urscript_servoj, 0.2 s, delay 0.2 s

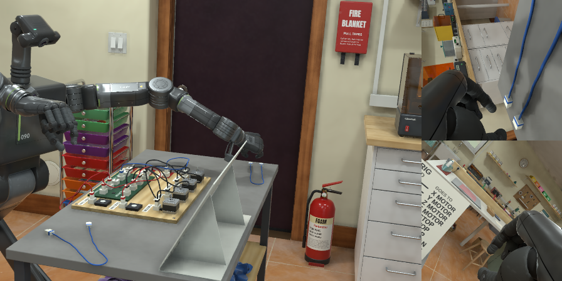R joints 143 69 -121 100 76 -37 25, 596 -353 1150, 55 0 -84, 81 25 53, 10, tips 15 29 124, 15 65 125, 6 43 74, -10 40 66, -21 39 59. L joints 105 45 -126 54 -131 70 -143, 601 618 908, -36 70 -62, -89 -46 0, 14, tips 15 -26 124, 15 -67 126, 7 -43 74, -10 -40 66, -22 -39 60. Torso joints 229. Base. Camera 1522 -1267 1498, -49 83 -25, 85 52 5
servoj([2.4958, 1.1973, -2.1031, 1.7532, 1.3341, -0.6450, 0.4356]) # right
rq_move(227) # right
set_thumb([0.015, 0.029, 0.124]) # right
set_index([0.015, 0.065, 0.125]) # right
set_middle([0.006, 0.043, 0.074]) # right
set_ring([-0.010, 0.040, 0.066]) # right
set_little([-0.021, 0.039, 0.059]) # right
servoj([1.8334, 0.7767, -2.1973, 0.9416, -2.2847, 1.2137, -2.5005]) # left
rq_move(218) # left
set_thumb([0.015, -0.026, 0.124]) # left
set_index([0.015, -0.067, 0.126]) # left
set_middle([0.007, -0.043, 0.074]) # left
set_ring([-0.010, -0.040, 0.066]) # left
set_little([-0.022, -0.039, 0.060]) # left
set_torso([0.229])
set_base([0.000, 0.000, 0.0000])

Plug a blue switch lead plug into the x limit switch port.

set_index([0.015, 0.066, 0.125]) # right
servoj([1.7943, 0.7913, -2.2046, 0.9259, -2.2954, 1.1748, -2.4864]) # left
rq_move(217) # left
set_thumb([0.016, -0.026, 0.124]) # left
set_middle([0.007, -0.044, 0.074]) # left
set_little([-0.022, -0.039, 0.059]) # left
set_base([0.000, 0.000, -0.0003])
